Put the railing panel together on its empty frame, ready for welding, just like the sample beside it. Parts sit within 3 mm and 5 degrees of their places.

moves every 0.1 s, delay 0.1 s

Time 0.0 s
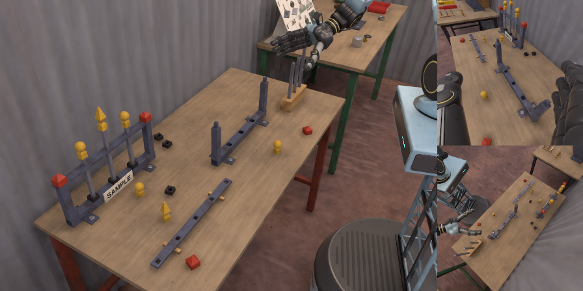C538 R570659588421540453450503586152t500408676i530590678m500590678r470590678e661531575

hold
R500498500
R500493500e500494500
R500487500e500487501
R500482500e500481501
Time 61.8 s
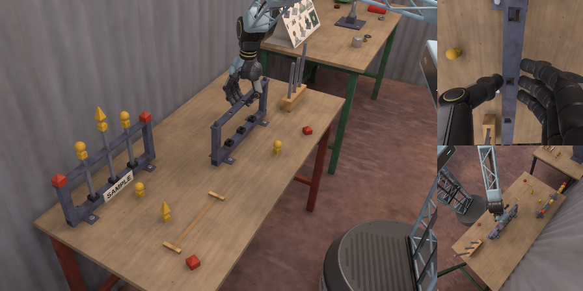C538 R526694570496600501415496552023t500477674i530524678m500523678r470524677e561552484

Rt500439502i500586479m500553502r500589480
R501500500t500448494i500559475m500544497r500562475
Rt500471493m500528495
Rt500485495i500511491m500516495r500510491
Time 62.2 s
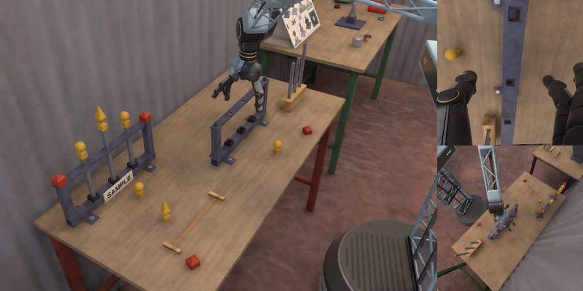C538 R526695570496600501415496552128t500423681i530614666m500574683r470615666e561553484

Rt500493497r500508493
R500498500t500497498m500502498r500506494
R500489500t500503499m500496500
R500480498t500507499m500492500e505489493
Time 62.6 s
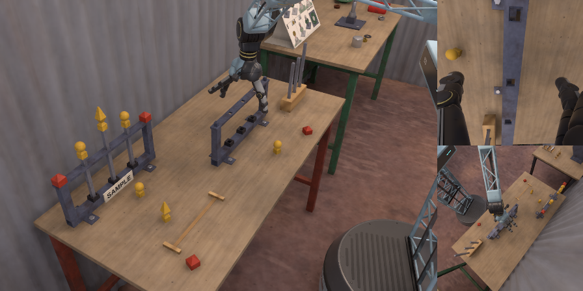C538 R526695570496600501415496552152t500409676i530624657m500589678r470622659e561553484

R497475487499501501500t500509500m500490500e508484484
R494477473499502501500t500510500m500489500e510483478
R490482460498503501500t500509500m500490500e511483473
R490489452497504501500t500507500m500490500e511488470
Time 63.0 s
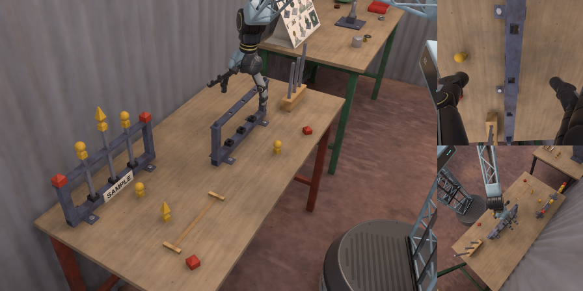C538 R524685564495600500416495553134t500419676i530624657m500577678r470619662e564546479

R488493449496505502500t500506500m500489500e512489471
R488495449496505502500t500506500m500489500e512489473
R489495450496505502500t500507499m500489500e512490475
R488496450496505503500t500508499m500489500e513489476
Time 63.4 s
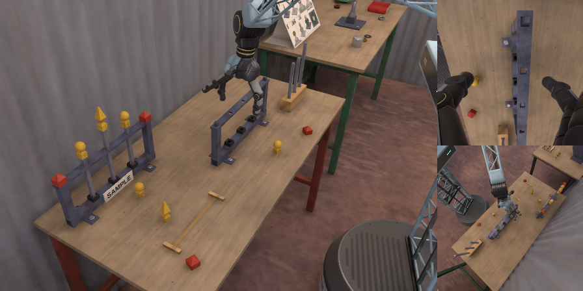C538 R520682543492600496420496560113t500427677i530625657m500564678r470619662e569541466

R489497449495506503500t500508499m500489500e514489477
R489497449495506503500t500508500m500488500e514491477
R488498449495506504500t500509500m500488500e514492478
R488499449496507504500t500510500m500488500e514492479
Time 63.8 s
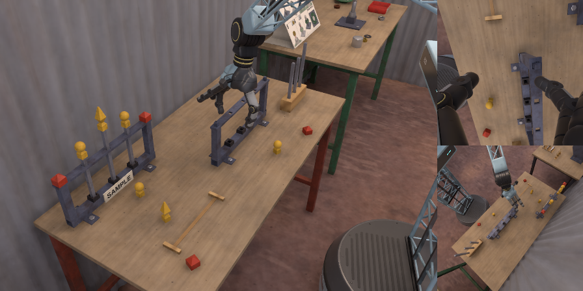C538 R515680521487599491426496567091t500436676i530625657m500550678r470619662e575536455

R489499449496507504500t500510500m500489500e514492479
R489499449495506505500t500509500m500495500e514493479
R489500449495506505500t500509500m500495500e514495480
R489503449496507504500t500510500e513497481
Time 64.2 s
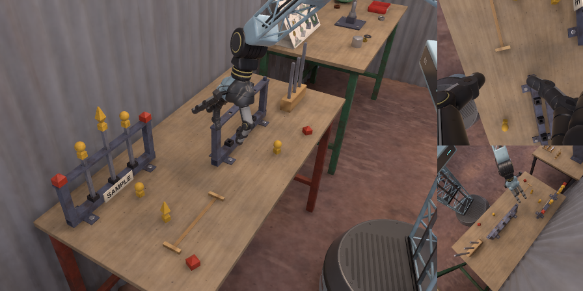C538 R509680498480597487433496574068t500447676i530625657m500538678r470619662e582533445

R489506449496507504500t500511500e512500481
R489509450496507505500t500507500e511503480
R489514451496507505500t500505499i500499501m500489498r500504496e508508480
R489517452496506505500t500501500i500500499m500499500r500506495e507511480
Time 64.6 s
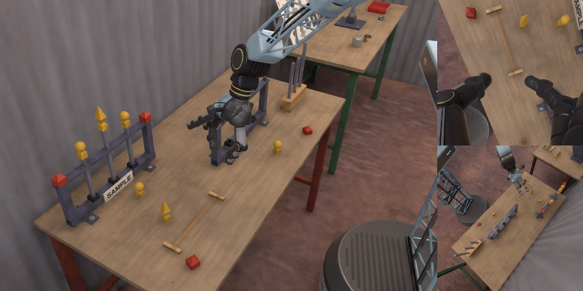C538 R504682476472595484442496581054t500457676i530625657m500535678r470619662e587534436

R490521453497506505500t500504500m500502500e505515480
R490524455497506505500t500504500i500502498r500505496e504519480
R491528457497506505500i500503497r500502498e503524479
R491531459498506505500i500503497r500501499e503528478
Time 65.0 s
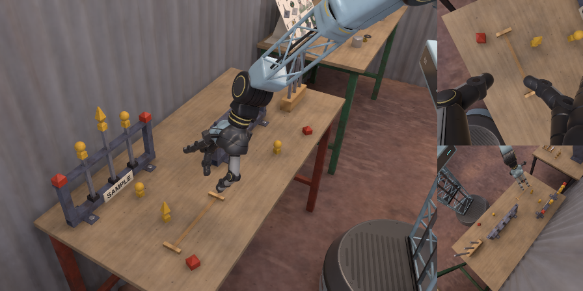C538 R499691455465592483450497586049t500461676i530621660m500534678r470624658e589540428

R491533459498505505500i500505496e504532476
R491534461498505505500i500503497
R492534463498504505500i500505496
R493531467498504504500
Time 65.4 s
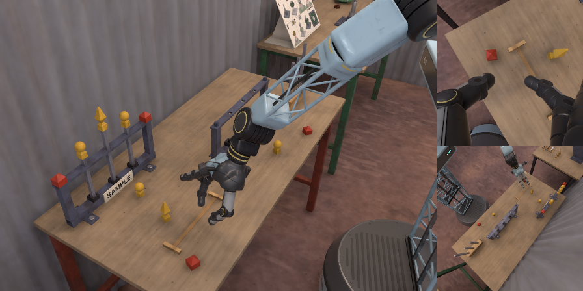C538 R495705438458589483457497590049t500462676i530622660m500534678r470624657e590553418

R494526471
R494522476500501502500i500501499
R495516483500501502500
R498511488
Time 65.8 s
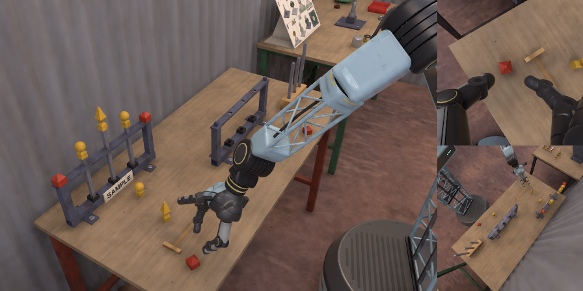C538 R492717425454587484461496592049t500463676i530625657m500535678r470625657e591565413

R499505494
hold
hold
hold
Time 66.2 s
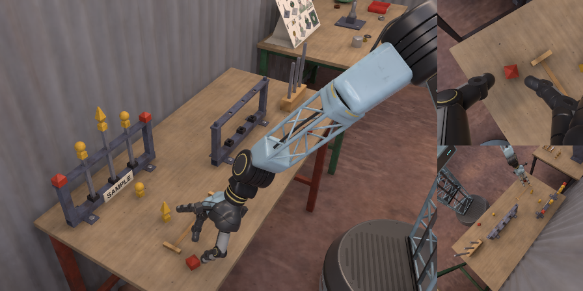C538 R491720422453587484462496592049t500463676i530625657m500535678r470625657e592568411

R495505500500496500500
R490511500500493500500
R488516501500490500500
R489518501500488500500
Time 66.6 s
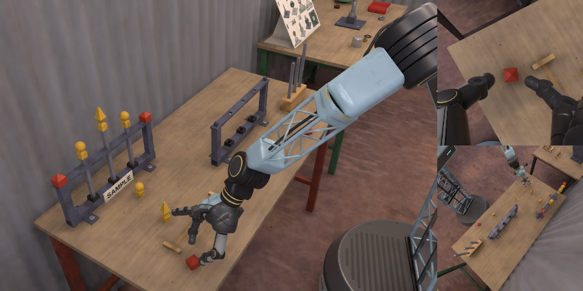C538 R489724421454587481455496589049t500463676i530625657m500535678r470625657e590571413

R492520501499489500500
R495520501499492500500t500501500m500498500
R498516501e497518501
R500511500t500505499i500497502m500493498r500498502
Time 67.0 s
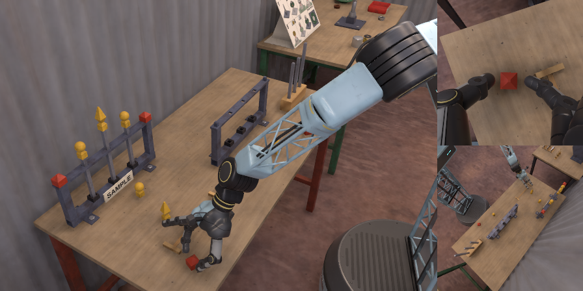C538 R486732422458587474443497582048t500463676i530625657m500534678r470625657e584580417

R500506500t500503500i500500499m500499500r500500499
Rt500503499i500499500m500495499r500499500
Rt500500501i500502498m500502501r500501499
Rt500502500i500501500m500497500r500503497
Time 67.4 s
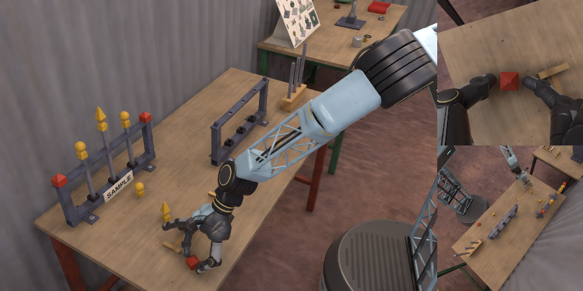C538 R486734422458587474443497582040t500466675i530623658m500530677r470620661e584584416

Rt500506499i500499502m500492498r500501499
Rt500510498i500493506m500485496r500496503
Rt500512497m500485495r500494505
Rt500510498i500492506m500488497r500494505
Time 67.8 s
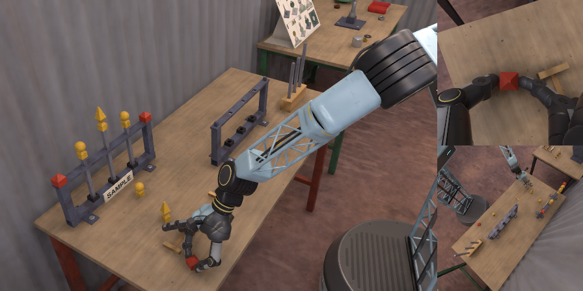C538 R486735422458587474443497582027t500471674i530620661m500521675r470616665e584584416

Ri500492506m500491498r500495503
Ri500492506m500490498r500496503
Rt500508498i500492505m500488497r500496503
R500498500t500509498i500492505m500487496r500494504
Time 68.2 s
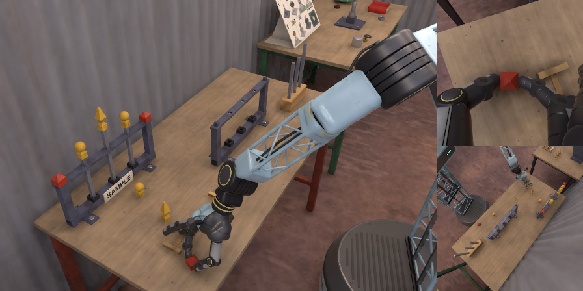C538 R486734422457587474443497582025t500473675i530611668m500521676r470611668e584584416

R500494500t500510498i500492505m500486496r500497502
R501490500i500492505m500486495
R501484500i500493504m500485495r500499500
R500481501
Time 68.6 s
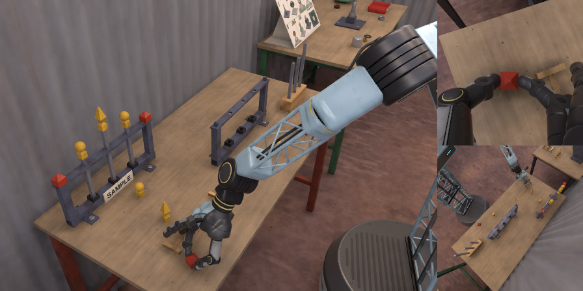C538 R486732422457587474443497582025t500473675i530601674m500521677r470607671e585582416

R500485500t500510497r500498501
Rr500495503
hold
hold
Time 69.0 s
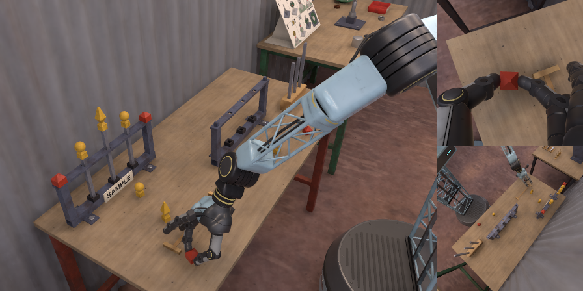C538 R486727421458587474443497582025t500473675i530598675m500521677r470603673e585577416

R501494509500501500500
R503488519500503500500
R504481529500506500500e502485501
R506478535500509500500e503479502
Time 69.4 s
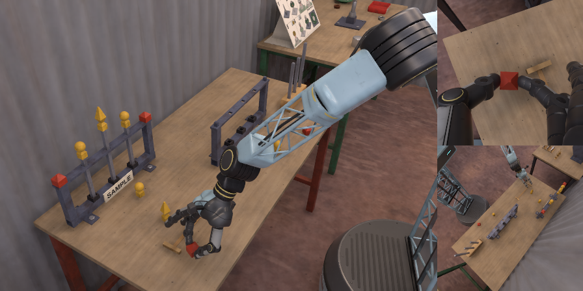C538 R487724427457587476446497584025t500473675i530598675m500521677r470601674e585574417

R507475539500511500500e502475505
R507474543500513500500e501474507
R507474544500515500500e501474508
R507474544500516500500e500474510
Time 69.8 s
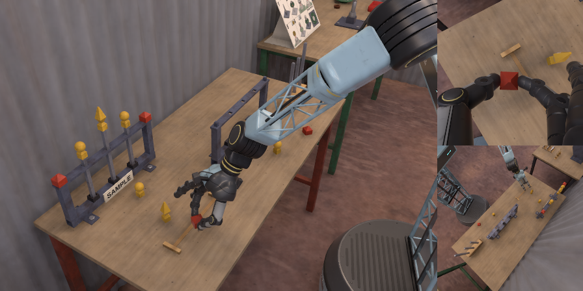C538 R489713444453586483462497592025t500473675i530598675m500521677r470601674e586565418

R507475545500516499500e500475511
R507476546500517499500e499475513
R507477546500518500500e499475514
R507477546501518500500
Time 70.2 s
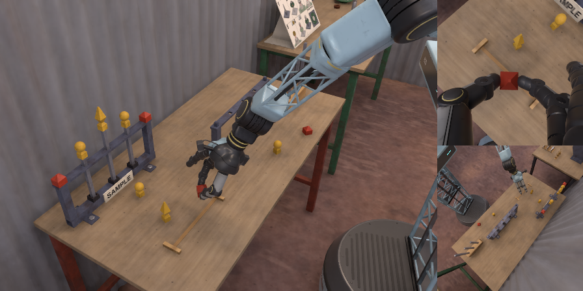C538 R493702464450587495486497599025t500473675i530598675m500521677r470601674e586554423

R507478546501518499500
R506478546500518499500
R506479546500517500500
R507479547501517500500
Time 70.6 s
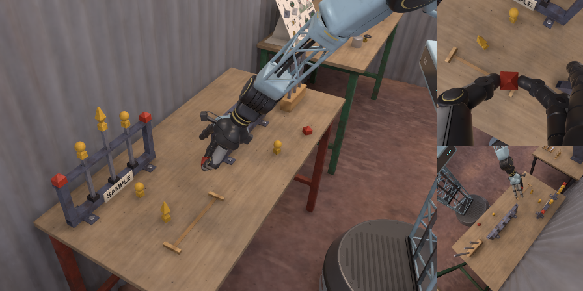C538 R495693484451587509513497599025t500473675i530598675m500521677r470601674e585543431

R507479546501517500500
R507479547500516500500
R507480548500515499500
R507481547500514499500
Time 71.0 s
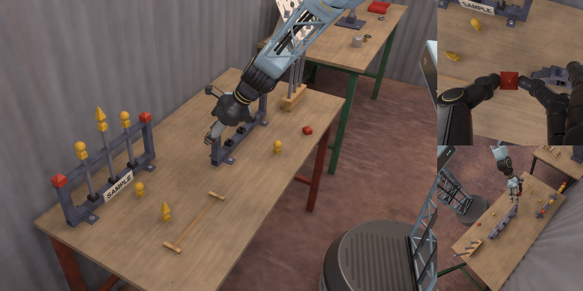C538 R499684505454587521536497593025t500473675i530598675m500521677r470601674e584533442

R507483545500512500500
R507487541500510500500
R505496534500506499500
R504505527501503499500
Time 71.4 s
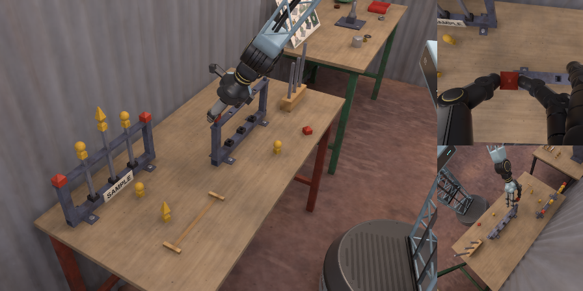C538 R501678523459587528551497586025t500473675i530598675m500521677r470601674e582524458

R502510515501502500500
R501511503
R500506500
R500502501
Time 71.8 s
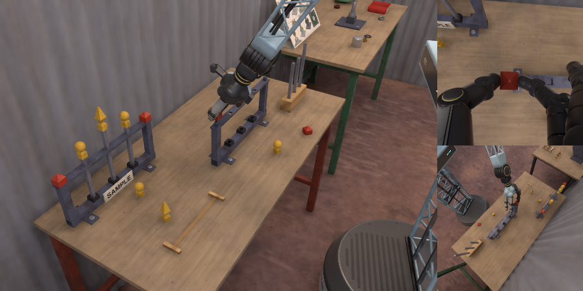C538 R502682529460587529553496585025t500473675i530598675m500521677r470601674e579528460

hold
hold
hold
hold
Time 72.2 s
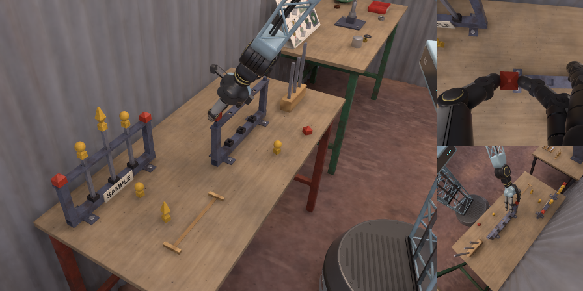C538 R502682529460587530553496585025t500473675i530598675m500521677r470601674e578528459

R501501500
R501503501
R501504501499500500500
R501504501
R501505501
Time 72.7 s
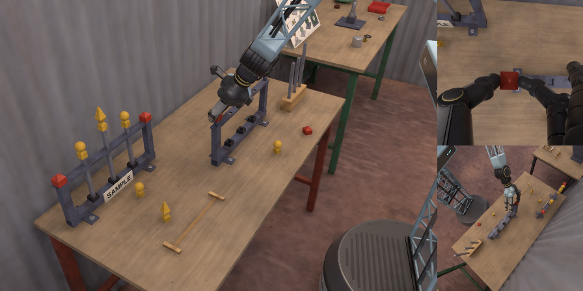C538 R502683529460587529553496585025t500473675i530598675m500521677r470601674e578530459

R501505500e497504500
R501505500e497504501
R501505502e498505499
R500505500e498506497
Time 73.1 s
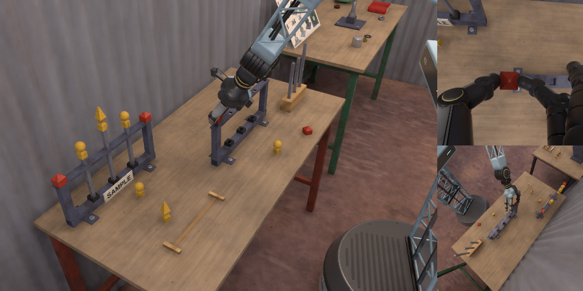C538 R503686529460587529553497585025t500473675i530598675m500521677r470601674e576531458

R500504500e498506497
R500505501e498507496
R501506501499500500500
R501505501
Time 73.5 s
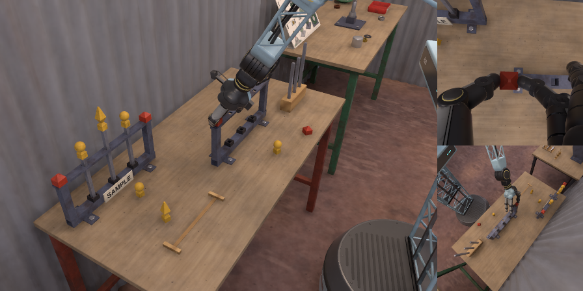C538 R502688529460587529553497585025t500473675i530598675m500521677r470601674e576534457

R501505501500500500500
R501505501
R501505501
R501505501
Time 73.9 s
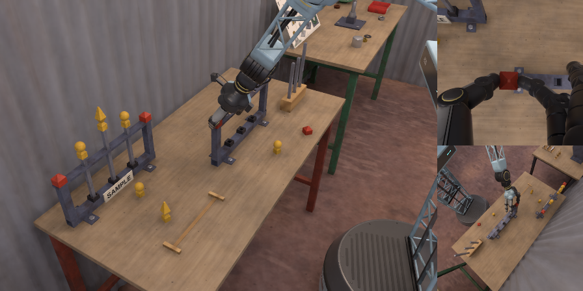C538 R502690529459587528553497585024t500473676i530598675m500520676r470601674e575536456

R500500501
hold
hold
hold
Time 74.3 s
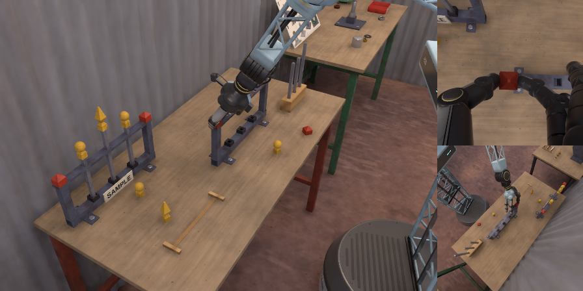C538 R502690529460587528553497585024t500472676i530598675m500520676r470601674e575536456

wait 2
R501499501t500510497i500499500m500487496
Rt500505499m500494498
Rt500499500i500501500m500501500
Ri500501500
Rm500501500
Rt500500499m500501500
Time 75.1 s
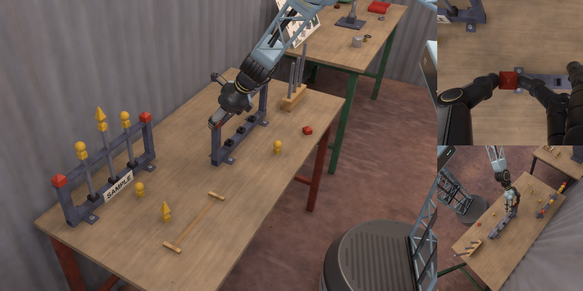C538 R503690529460587528553497585028t500470676i530598675m500522677r470601674e575536456

Rt500499500m500502500
Rt500495499i500505497m500507500r500504497
Rt500492500i500514491m500510501r500513492
Rt500492500i500516490m500509501r500515490
Rt500497500i500516489m500506501r500514490
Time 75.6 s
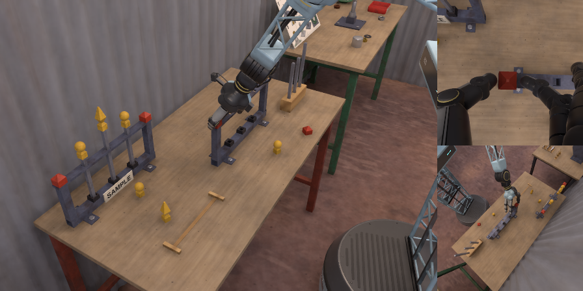C538 R503690530460587528553497585041t500465676i530607670m500529677r470610669e575536457

R500498500i500513490r500506495
R500489500t500501500i500509492m500502500r500506495
R502478502500501500500i500506495
R510471511501505501500m500501500r500505496
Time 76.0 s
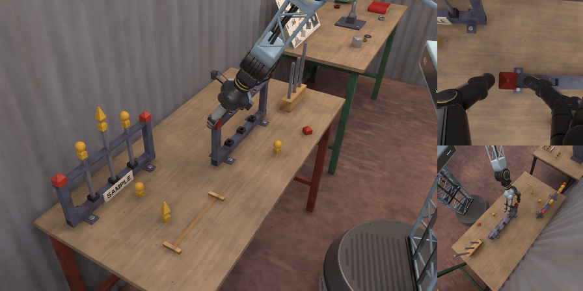C538 R502686529460587528553497585047t500463676i530622659m500533678r470616665e576534457

R519469522501509502500t500501500m500499500r500509492
R526476531502513503500t500505500m500496500r500508493
R531485539503517503500
R533493541503520503500t500505500m500496500
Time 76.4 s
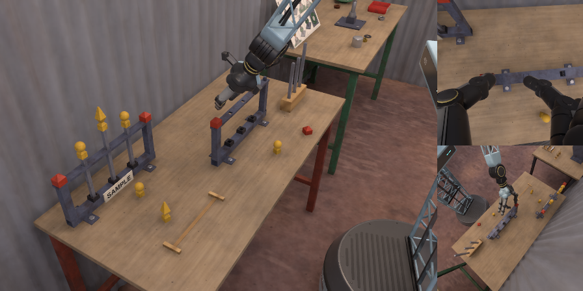C538 R512675540462585536566497575043t500465676i530624657m500532678r470622660e581525458

R534496542504521503500t500505500m500496500
R535498543505522502500t500505500m500496500
R534499542505524502500t500501500m500498500
R533500542506525502500t500505499i500497503m500492498r500499500
